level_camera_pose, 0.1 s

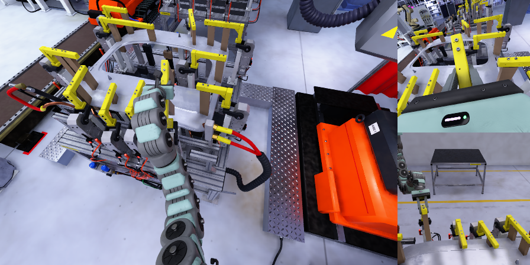R -153 482 535, 1 46 89, 100 0 -1, 30. Base. Head 0 60. Camera 1901, 0 87 50, 100 0 0
R462621384501546589600500499030 B500500500 E500500

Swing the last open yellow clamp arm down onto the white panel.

R462624389501550587600500499000
